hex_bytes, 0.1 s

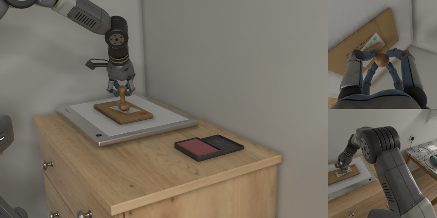R -141 284 1218, -4 84 55, 70 -37 61, 30, tips 0 -22 123, 21 0 122, 0 21 122, -22 0 122. Camera 385, -1 28 96, 100 3 0

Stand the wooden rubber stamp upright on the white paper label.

8008008008008008009E48007E480082580080080082C8007DA800800
